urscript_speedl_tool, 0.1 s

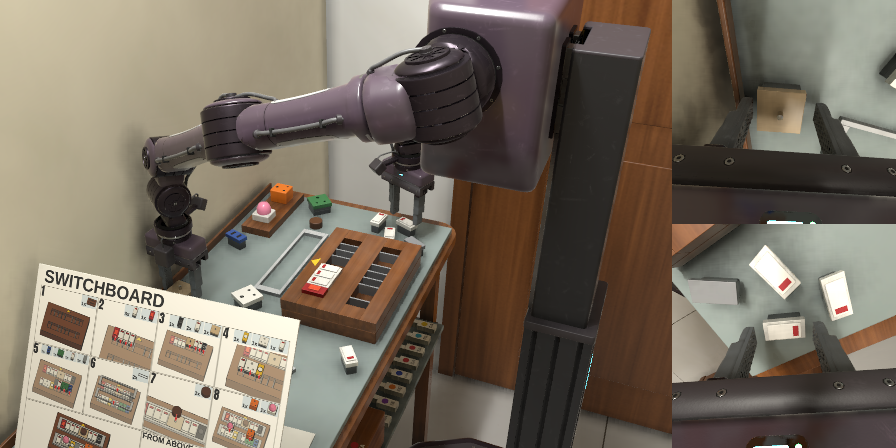R 144 863 1411, 0 100 0, -69 0 73, 56. L -307 883 1176, 0 100 0, 87 0 -49, 60. Base. Camera 935, -1 53 85, 100 1 0

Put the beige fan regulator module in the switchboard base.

speedl(in_tool([0.000, 0.000, 0.000, 0.00, 0.00, 0.00]), a=5) # right
rq_move(126) # right
speedl(in_tool([-0.001, 0.001, 0.005, 0.05, 0.03, -0.01]), a=5) # left
rq_move(209) # left
set_base([0.000, 0.000, 0.00])
